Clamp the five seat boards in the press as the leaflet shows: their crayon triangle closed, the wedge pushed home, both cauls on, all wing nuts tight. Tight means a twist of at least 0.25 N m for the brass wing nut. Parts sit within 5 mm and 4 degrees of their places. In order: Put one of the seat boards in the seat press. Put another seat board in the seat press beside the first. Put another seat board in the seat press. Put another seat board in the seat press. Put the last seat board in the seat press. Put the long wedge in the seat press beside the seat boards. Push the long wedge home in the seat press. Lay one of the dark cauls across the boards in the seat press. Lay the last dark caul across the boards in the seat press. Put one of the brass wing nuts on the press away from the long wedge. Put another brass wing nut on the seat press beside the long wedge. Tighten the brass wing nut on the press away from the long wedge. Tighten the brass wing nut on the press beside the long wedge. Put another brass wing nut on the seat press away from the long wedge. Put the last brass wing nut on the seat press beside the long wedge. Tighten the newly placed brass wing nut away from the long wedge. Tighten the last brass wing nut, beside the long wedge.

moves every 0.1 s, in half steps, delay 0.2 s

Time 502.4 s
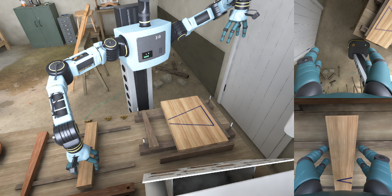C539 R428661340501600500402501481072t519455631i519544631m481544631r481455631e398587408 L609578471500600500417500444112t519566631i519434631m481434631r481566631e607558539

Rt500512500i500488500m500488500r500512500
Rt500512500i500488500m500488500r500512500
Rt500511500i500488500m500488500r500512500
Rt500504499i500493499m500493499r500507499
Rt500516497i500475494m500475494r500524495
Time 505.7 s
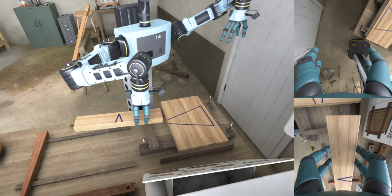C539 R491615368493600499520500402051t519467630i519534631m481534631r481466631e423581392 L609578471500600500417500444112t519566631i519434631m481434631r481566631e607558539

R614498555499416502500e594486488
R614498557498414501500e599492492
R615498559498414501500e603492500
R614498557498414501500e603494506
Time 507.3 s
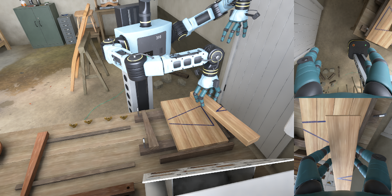C539 R562627399502600491590502543051t519467630i519534631m481534631r481466631e485579400 L610578471500600500417500444112t519566631i519434631m481434631r481566631e607558539

hold
hold
R498498501497500497500
hold
R496496501 B497498498
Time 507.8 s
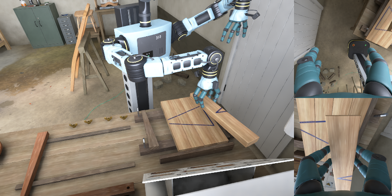C539 R562628399503600491590501543051t519467630i519534631m481534631r481466631e485580400 L610578471500600500417500444112t519566631i519434631m481434631r481566631e607558539

B488494492
B475488483
B462483474
B453479468
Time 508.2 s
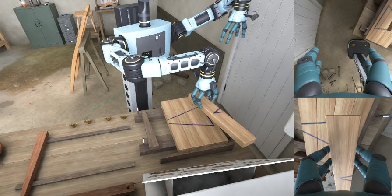C539 R558629399503600491591501541051t519467630i519534631m481534631r481466631e481580401 L607579470499600500416500445112t519566631i519434631m481434631r481566631e605558539

B447477465
B446476464
B448477465
B455479469
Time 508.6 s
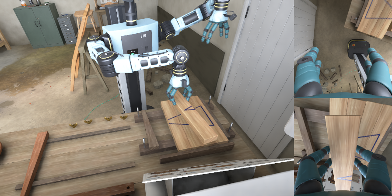C539 R527628406503599490595500532051t519467630i519534631m481534631r481466631e454580413 L582578472500600500411500454112t519566631i519434631m481434631r481566631e590558539

B464484476
B476489484
B489495492
hold
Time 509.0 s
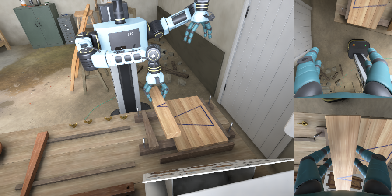C539 R502628414502599490597500524051t519467630i519534631m481534631r481466631e428580428 L562578475500600500408500461112t519566631i519434631m481434631r481566631e575558541

hold
hold
R495492505496500499500
hold
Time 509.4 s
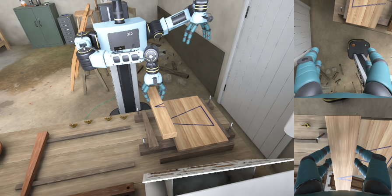C539 R501628413502600490597501523051t519467630i519534631m481534631r481466631e425580430 L562579474500600501407500462112t519566631i519434631m481434631r481566631e573558541

hold
R498498501
hold
hold
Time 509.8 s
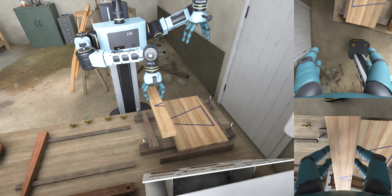C539 R501628414502599489597501523051t519467630i519534631m481534631r481466631e425580430 L562578475500600500407500462112t519566631i519434631m481434631r481566631e573558541

hold
R499510502
R501528502
R501556502500498500500
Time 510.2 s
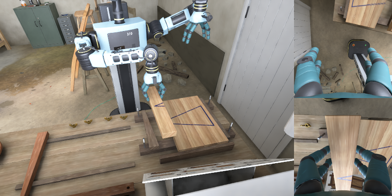C539 R501628414502599489597501523051t519467630i519534631m481534631r481466631e424580430 L562578475500600500407500462112t519566631i519434631m481434631r481566631e573558541

R499576502
R498592501502498499500
R498596501
R496586499
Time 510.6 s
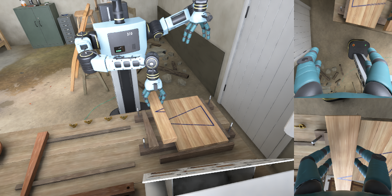C539 R501639414501600491597501524051t519467630i519534631m481534631r481466631e425585430 L562578474500600500407500462112t519566631i519434631m481434631r481566631e573558541

R497568497
R497548495
R498530494
R498512494
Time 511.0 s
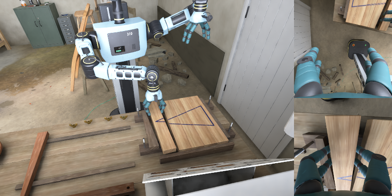C539 R501654413501600492597501525051t519467630i519534631m481534631r481466631e425592432 L562578474500600500407500462112t519566631i519434631m481434631r481566631e573558541

hold
hold
hold
R498498501
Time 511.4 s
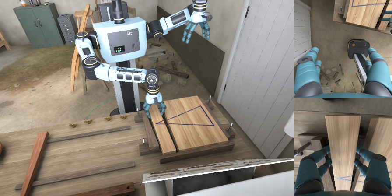C539 R501657413502600492597500525051t519467630i519534631m481534631r481466631e426594432 L562578475500600500407500462112t519566631i519434631m481434631r481566631e573558541

hold
hold
hold
R498500499t499523494i501462486m501463486r501537486
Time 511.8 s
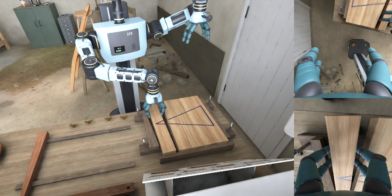C539 R501657413502600492597500525051t519467630i519534631m481534631r481466631e426594432 L562578474500600500407500462112t519566631i519434631m481434631r481566631e573558541

R498502499502500499500t500510499i500483497m500483497r500516497
R497502497503500497500t500499500i500501500m500501500r500499500
Rt500497500i500503500m500503500r500497500
R497502497501500496500t500496500i500504500m500504500r500496500
R497500497503502495500
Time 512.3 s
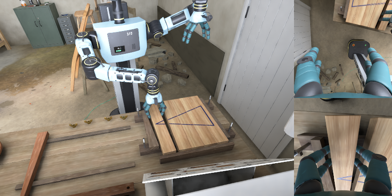C539 R501657413502600493597499524054t519465630i519536631m481535631r481465631e426595432 L562578475500600500407500462112t519566631i519434631m481434631r481566631e573558541

R495494497507502488500
R495490497513504480500r500496500
R493488496516504473500
R495490495516506473500
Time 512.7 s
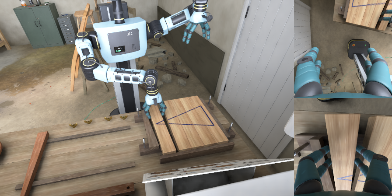C539 R501657412507600496597494523059t519463630i519538631m481538631r481464631e424595432 L562578475500600500407500462112t519566631i519434631m481434631r481566631e573558541

R506494500513504478500r500495500
R520496505r500494500
R531498508504502493500
R534496510t500501500r500499500
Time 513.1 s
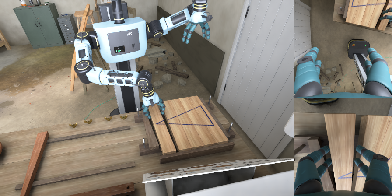C539 R502655412521598504596479519061t519461630i519539631m481538631r481462631e417598430 L561578475500600500407500462112t519566631i519434631m481434631r481566631e573558541

R531496508r500502500
R524496506t500502500
R516496504r500504500
Rt500504500r500505500
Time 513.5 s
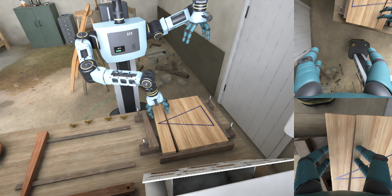C539 R508655413523597505596477518063t519459630i519539631m481538631r481458631e422598431 L562578474500600500407500462112t519566631i519434631m481434631r481566631e573558541

Ri500496500m500496500
Rt500510500i500490499m500490499r500512500
Rt500514500i500483498m500483498r500519499
R503496503t500512500i500487498m500487498r500516499
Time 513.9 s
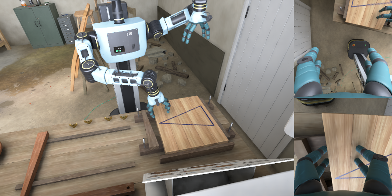C539 R509655413523597505596477519064t519457630i519537631m481537631r481457631e423598432 L561578474500600500407500462112t519566631i519434631m481434631r481566631e573558541

R499486502t500503500i500501500m500501500r500504500
R494472502500500500500t500497500i500511501m500511501r500497500
R494438500500500506500
R487412497498500515500e515446496
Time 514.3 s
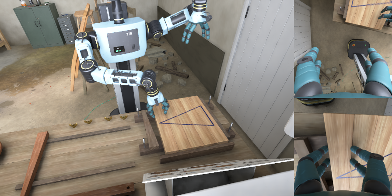C539 R508654413523597505595477518051t519459631i519527630m481527630r481459631e423598432 L561578474500600500407500462112t519566631i519434631m481434631r481566631e573558541

R460412488496498518500t500501500i500507500m500507500r500501500
R427430480496498518500i500505500
R396460474497498513500
R380482469498498509500
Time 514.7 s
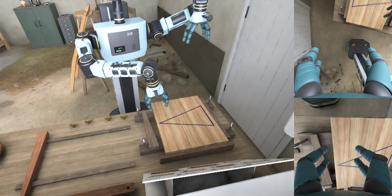C539 R505641412515599503597484519065t519457631i519538631m481538631r481457631e423591430 L562578475500600500407500462112t519566631i519434631m481434631r481566631e573558541

R374496469500498506500r500501500
R372498468e396500488
R369498466502498506500e394498497
R369498464e395492503
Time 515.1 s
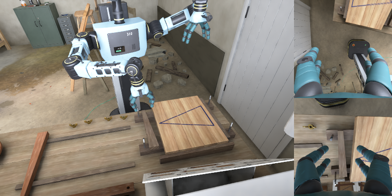C539 R484637406511599502597489521066t519458631i519541631m481541631r481458631e408589426 L562578474500600500407500462112t519566631i519434631m481434631r481566631e573558541

R369500460501498504500
R368500456499498504500
R369500458
R366502463500498506500
